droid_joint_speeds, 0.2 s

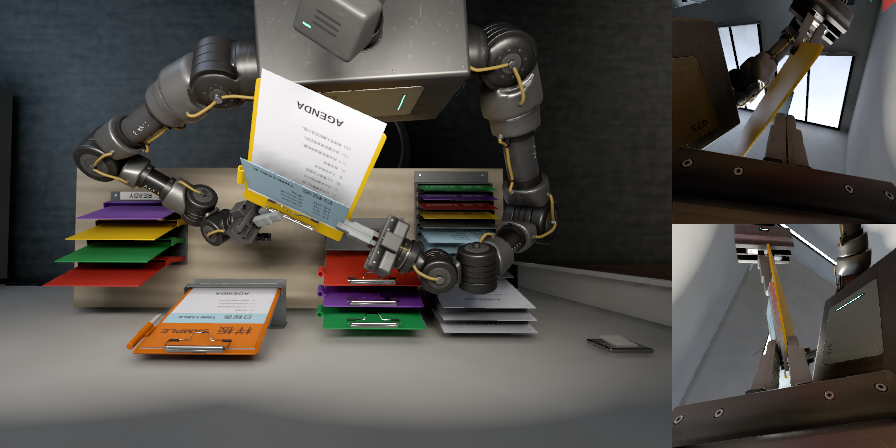R joints 24 62 -67 124 26 59 21, 326 -184 1191, -9 77 63, -72 39 -57, 12. L joints 54 21 -44 115 -49 32 55, 363 -50 1258, -49 -87 7, 85 -46 26, 0. Torso joints 831. Base. Camera 391 -56 2106, -4 -1 -100, 6 100 -1

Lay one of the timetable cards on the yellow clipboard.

[0.00, 0.00, 0.00, 0.00, 0.01, 0.01, 0.00, 1.00, 0.01, -0.01, 0.00, 0.00, 0.00, -0.01, 0.01, 0.91, 0.000, 0.000, 0.000, 0.00]
